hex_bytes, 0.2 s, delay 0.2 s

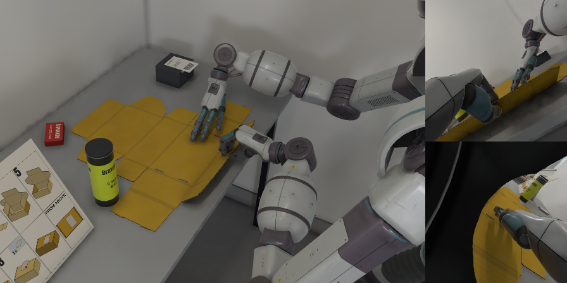R 42 1023 1293, -2 100 -4, -43 -4 -90, 34, tips 72 128 92, 37 177 119, 6 188 128. L 91 949 1071, -54 79 29, 69 62 -38, 0, tips 21 -46 153, 28 -64 155, 6 -64 153. Base. Camera 1810, 3 65 76, 100 -4 0

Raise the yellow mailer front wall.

7946CF7507F77F8848CA88008008008008008007FC7CE829800800800800800800FFF800800800800800800800800800800800800
